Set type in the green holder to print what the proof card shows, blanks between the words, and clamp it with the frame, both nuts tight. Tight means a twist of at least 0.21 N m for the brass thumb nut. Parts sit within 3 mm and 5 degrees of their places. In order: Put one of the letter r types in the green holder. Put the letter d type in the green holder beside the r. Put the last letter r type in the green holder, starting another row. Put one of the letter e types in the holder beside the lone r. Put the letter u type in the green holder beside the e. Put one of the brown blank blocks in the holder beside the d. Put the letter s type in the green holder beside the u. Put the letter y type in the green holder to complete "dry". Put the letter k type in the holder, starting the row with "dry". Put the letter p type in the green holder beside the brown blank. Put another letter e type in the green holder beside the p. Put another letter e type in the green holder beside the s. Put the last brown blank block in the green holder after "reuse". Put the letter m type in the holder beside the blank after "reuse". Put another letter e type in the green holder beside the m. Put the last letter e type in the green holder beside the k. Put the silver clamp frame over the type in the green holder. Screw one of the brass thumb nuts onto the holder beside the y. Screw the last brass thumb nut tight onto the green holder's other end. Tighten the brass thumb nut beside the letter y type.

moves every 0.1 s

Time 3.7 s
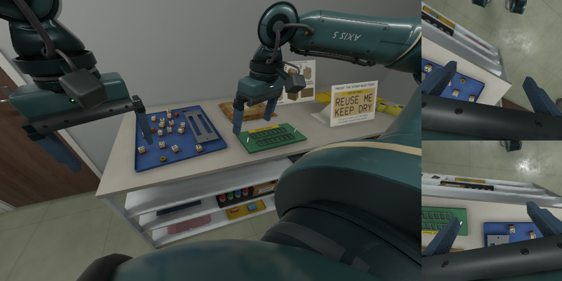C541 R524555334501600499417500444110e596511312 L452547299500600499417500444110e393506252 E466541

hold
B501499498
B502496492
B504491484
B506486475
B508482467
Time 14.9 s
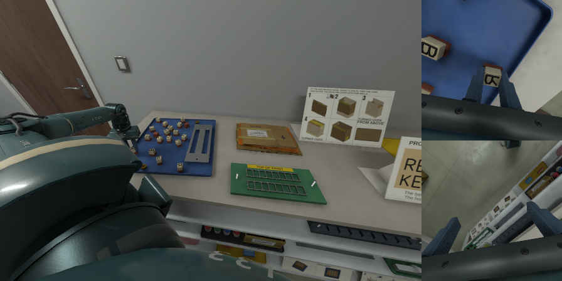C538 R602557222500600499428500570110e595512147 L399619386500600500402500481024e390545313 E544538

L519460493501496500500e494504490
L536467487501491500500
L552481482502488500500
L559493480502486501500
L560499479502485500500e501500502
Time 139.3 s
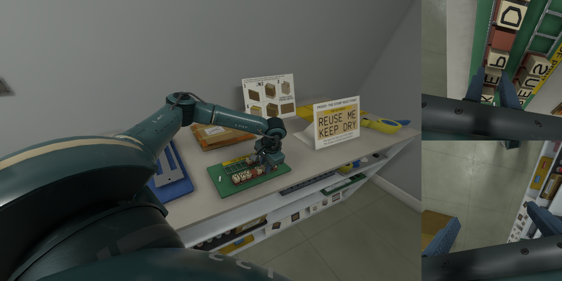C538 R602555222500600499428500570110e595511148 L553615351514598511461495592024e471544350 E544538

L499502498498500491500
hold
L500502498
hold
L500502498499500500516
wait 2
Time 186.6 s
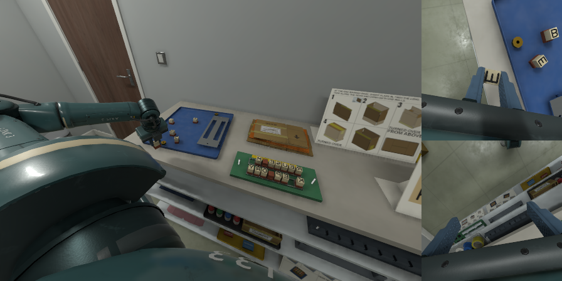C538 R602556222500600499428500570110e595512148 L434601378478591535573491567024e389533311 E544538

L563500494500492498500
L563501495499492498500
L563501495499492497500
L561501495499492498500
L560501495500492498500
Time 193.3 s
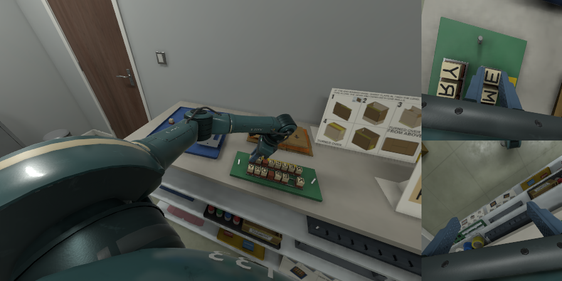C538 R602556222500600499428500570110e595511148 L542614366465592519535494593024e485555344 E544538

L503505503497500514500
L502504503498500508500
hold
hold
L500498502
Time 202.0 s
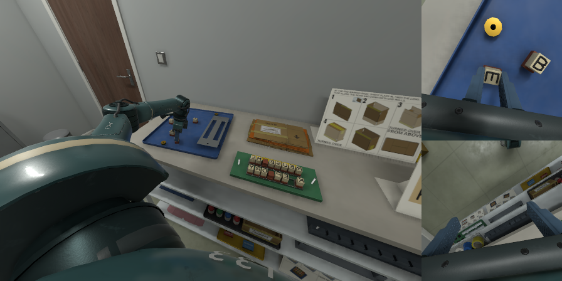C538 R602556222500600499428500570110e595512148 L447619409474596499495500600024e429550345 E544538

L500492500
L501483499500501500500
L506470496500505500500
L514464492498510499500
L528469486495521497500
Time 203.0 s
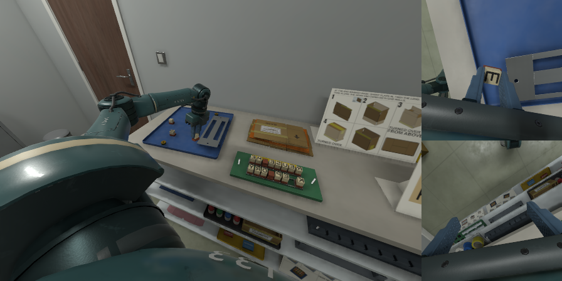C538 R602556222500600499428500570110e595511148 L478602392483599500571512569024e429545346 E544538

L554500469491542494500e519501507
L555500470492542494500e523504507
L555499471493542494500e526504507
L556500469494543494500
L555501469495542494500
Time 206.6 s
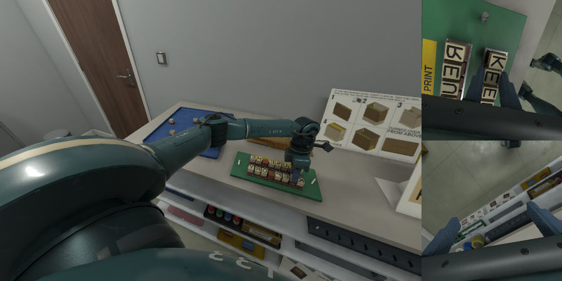C538 R602556222500600499428500570110e595512148 L578614339514598484466490406024e497557338 E544538

L498507499506500488500
L498507498505500490500
L498504498503500495500
hold
hold
hold
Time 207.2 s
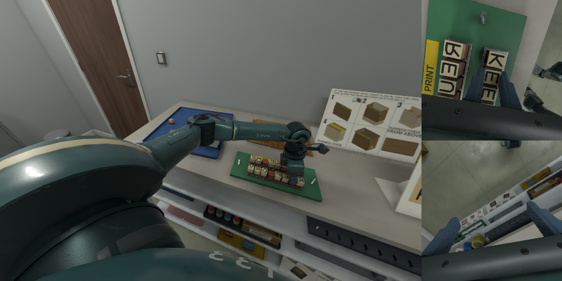C538 R602556222500600499428500570110e595512148 L577615339525596491465500406024e488559342 E544538

L500503499500500500516
hold
hold
hold
hold
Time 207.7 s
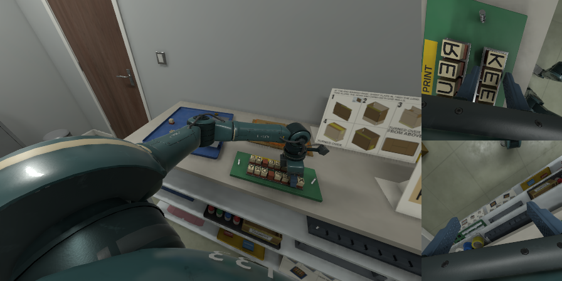C538 R602556222500600499428500570110e595512148 L577616338525596491465500406040e488560342 E544538

hold
L500498500
L500492500
L498483501500500500486
L488475506
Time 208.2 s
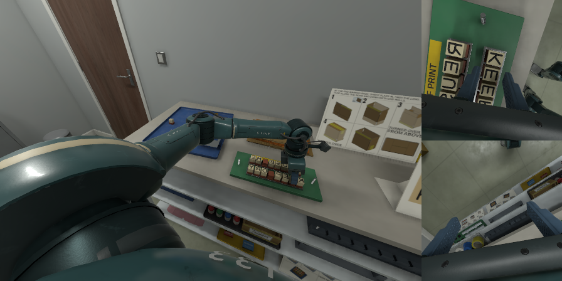C538 R602556222500600499428500570110e595512148 L576611338525596491465500406034e487558343 E544538

L475473512500500501500
L459483519500499503500
L447496522500499504500
L441503523501500504500
L441504522501500503500
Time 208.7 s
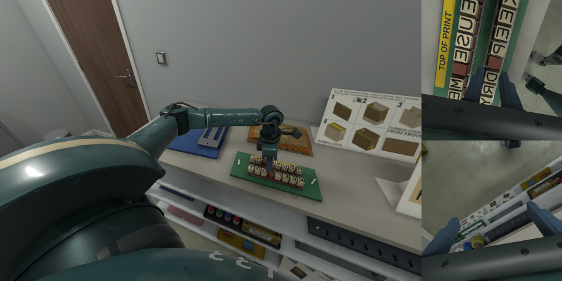C538 R602556222499600499428500570110e595512147 L551606349521598492466500406026e468554349 E544538

L442503523501499503500
L443502525501499504500
L441502526501499504500
L441502525501500504500
L442503525501500504500e457488492
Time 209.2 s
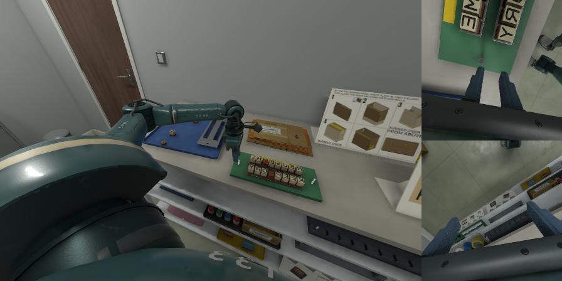C538 R602556222499600499428500570110e595512148 L524607361516599495467500406026e441551349 E544538

L444503525501499504500
L444503525501499503500
L443503524501499503500
L442502524501499504500
L442501525501499504500
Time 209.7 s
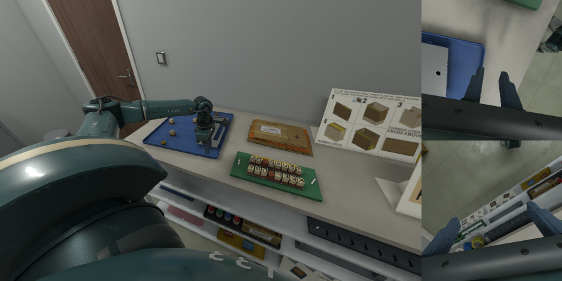C538 R602556222499600499428500570110e595512148 L490608376509600497469500405026e421546342 E544538

L442501526501499504500
L441501526501499503500
L440502525501500503500
L441502524501500504500
L445503522501499504500
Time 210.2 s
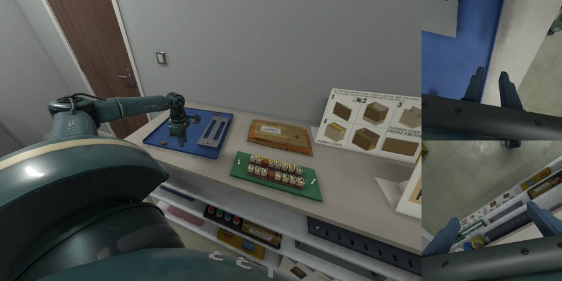C538 R602556222500600499428500570110e595512148 L459609389503600498470500405026e408542334 E544538

L451504520501499503500
L464506515501499502500
L479508509
L491506504
hold
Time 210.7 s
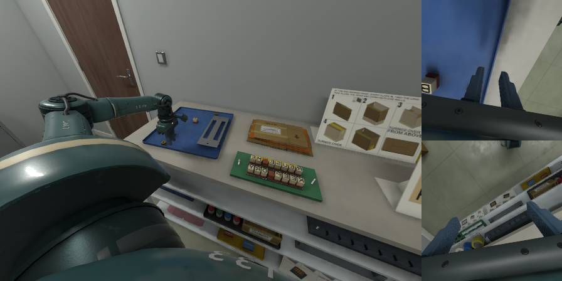C538 R602556222500600499428500570110e595512148 L446612395501600499471500404026e406541332 E544538

L500500500500500501500
hold
hold
L500507499
L499514499
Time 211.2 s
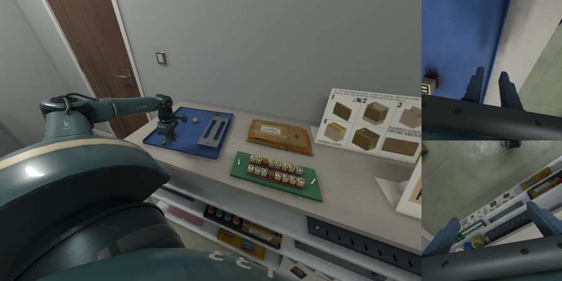C538 R602556222500600499428500570110e595512148 L446614394501600499471499404026e406541332 E544538

L499519499
L500521500
L500520500
L499516500
L499509500
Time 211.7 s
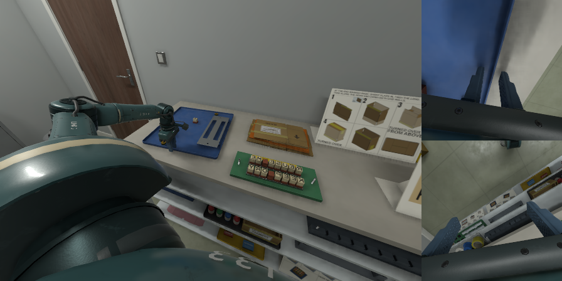C538 R602556222500600499428500570110e595512148 L445623394501600499471499404026e408543333 E544538

hold
hold
L500499500501500500474
hold
L500500500
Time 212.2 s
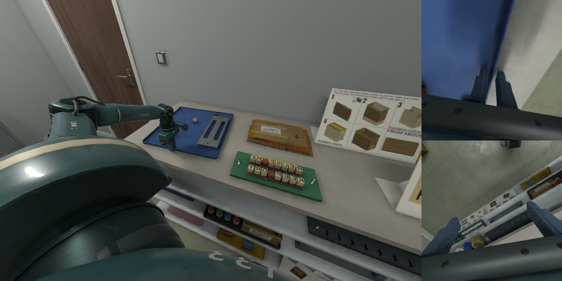C538 R602556222500600499428500570110e595512148 L445623394501600500471500404011e407543333 E544538

hold
hold
hold
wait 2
L498500496
L496500491
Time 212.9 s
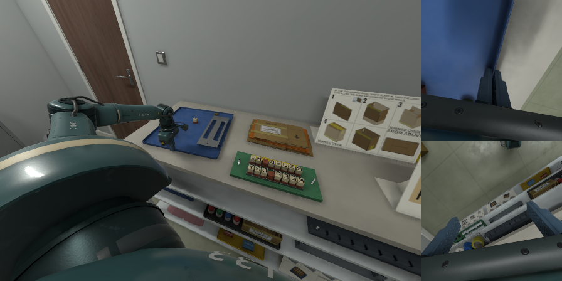C538 R602556222500600499428500570110e595512147 L445624393501600500471500404003e407543333 E544538

L491500482
L489501476
L489501478
L493501484
L496501492
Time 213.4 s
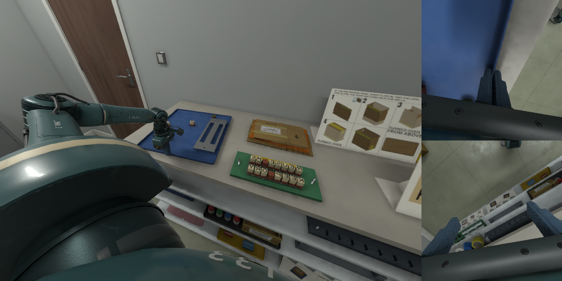C538 R602556222500600499428500570110e595512148 L441624385501600501471501404003e401538327 E544538

hold
L499501498
hold
L499501498499501500523
hold
L500500500500500500500
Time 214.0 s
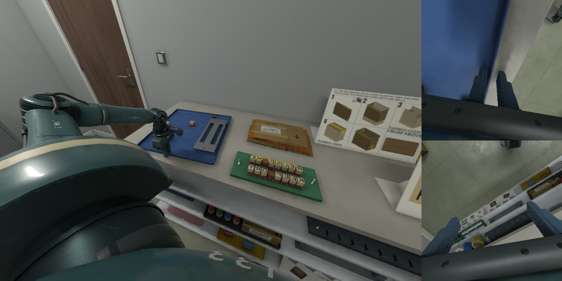C538 R602556222500600499428500570110e595512148 L441624384501600500470500405022e401538327 E544538

hold
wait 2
L500499500
L500492500
L500482500
L501468500e492498493
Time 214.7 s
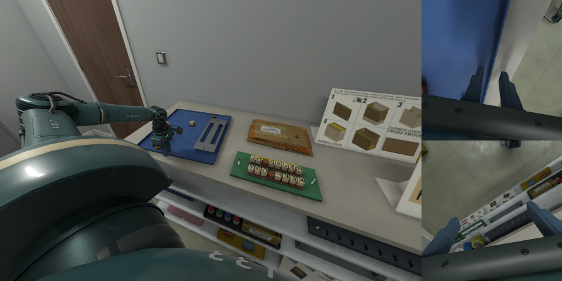C538 R602556222500600499428500570110e595512147 L441621384501600500470500404026e400537326 E544538

L501460501
L501465501
L500477500
L500489500
L500496500
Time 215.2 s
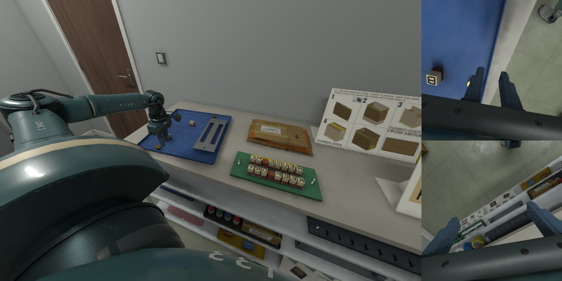C538 R602556222500600499428500570110e595511148 L441605384501600500471500404026e398536323 E544538

hold
hold
hold
B499502498
B498505494
B497509489
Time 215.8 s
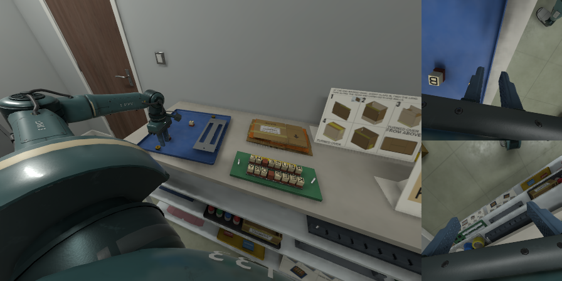C538 R602556222499600499428500570110e596511148 L441605384501600500471500404026e397536323 E544538

B496512484
B494516480
B493519477
B492522473
B491525469
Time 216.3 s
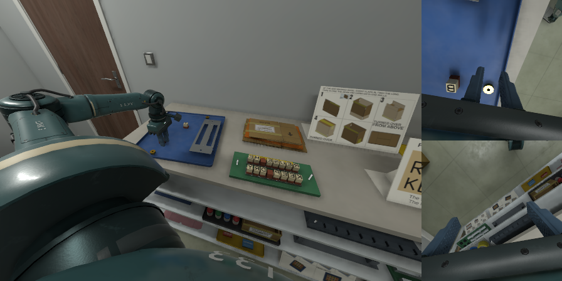C538 R602556222499600499428500570110e597512148 L441605384501600500471500404026e398536322 E544538

B490528465
B489531462
B489533459
B488534457
B488536454
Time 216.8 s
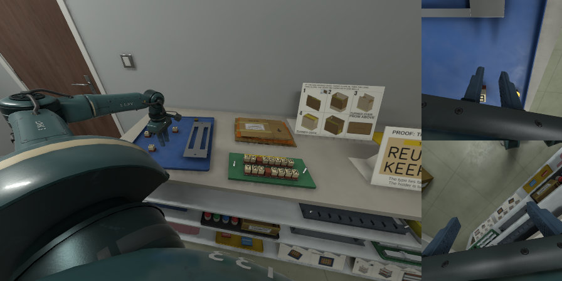C538 R602556222499600499428500570110e598512149 L441605384500600500471500404026e398536321 E544538

B487539452
B487540451
B486540450
B486540450
B486540450
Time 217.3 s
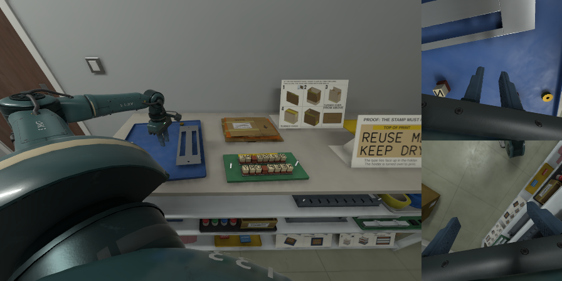C538 R602556222500600499428500570110e598512149 L441605384501600500471500404026e398536321 E544538

B487541450
B487541450
B487539451
B487538452
B487537454
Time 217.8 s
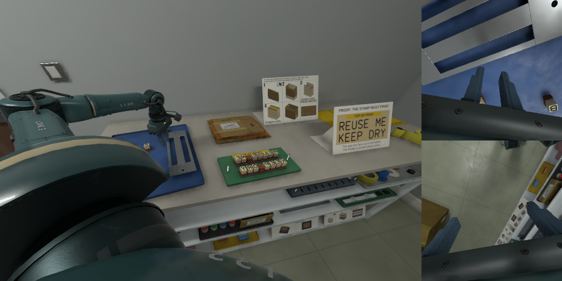C538 R602556222500600499428500570110e598512149 L441605384501600500471500404026e398536321 E544538

B488535457
B489533459
B490530462
B490528465
B491525469
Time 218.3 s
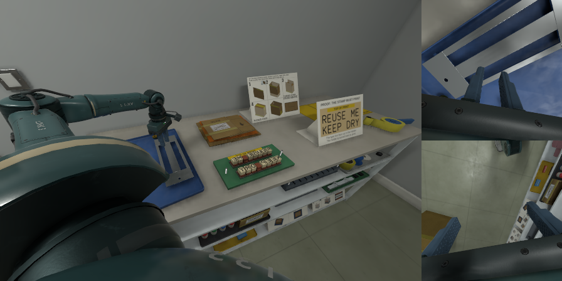C538 R602556222500600499428500570110e595512147 L441605384501600500471500404026e398536323 E544538

B492522472
B493519476
B494515481
B495512485
B497509489
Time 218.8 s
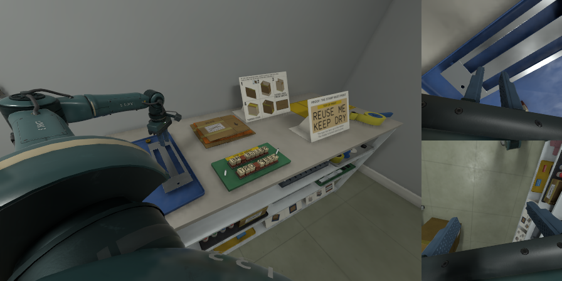C538 R602556222500600499428500570110e595512148 L441605384501600500471500404026e398536323 E544538

B498506493
hold
hold
hold
hold
hold
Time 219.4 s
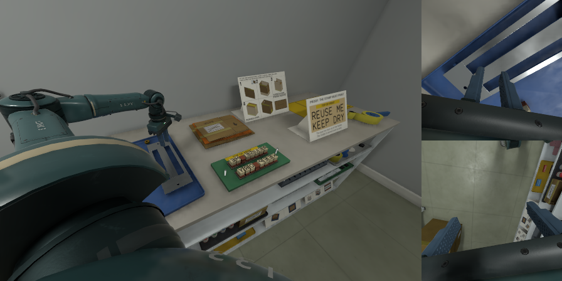C538 R602556222500600499428500570110e595511148 L441605384501600500470500404026e398536323 E544538

L500499498500492500500
L500498495500482500500
L500498492500470500500
L500497490500461500500
L500496489500457500500
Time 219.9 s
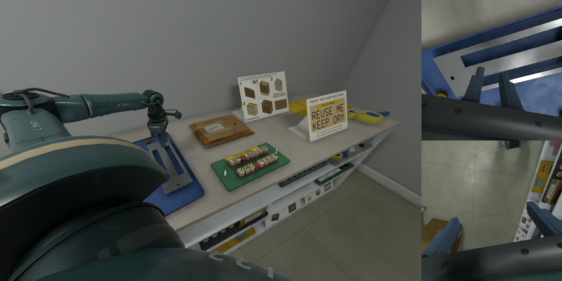C538 R602556222500600499428500570110e595511148 L441604381501600500510500400026e396535321 E544538

L500495489500456500540
L500495488500455500540
L500495488500455500540e495498493
L500496488500456500540e494498491
L499496488500456500538e494498491
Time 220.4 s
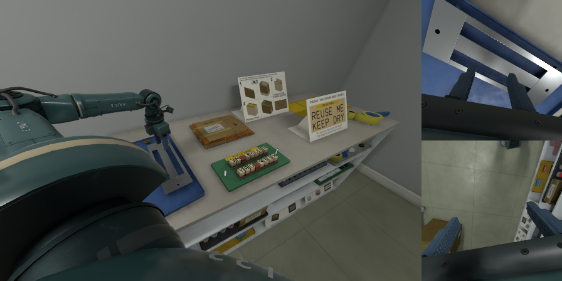C538 R602556222500600499428500570110e595512148 L440602375500600501579500439056e393533317 E544538

L499497487500456500500
L500496488500456500500
L500496488500455500500
L500496489500457500500
L500497490500462500500
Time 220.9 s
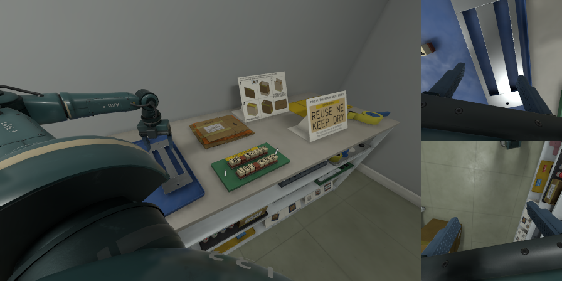C538 R602556222500600499428500570110e595512148 L439600368500600501599500514085e391530313 E544538

L500499492500469499500
L500500494500476499500e498501496
L500502495499483500500
L500502498500491500500
L500501499
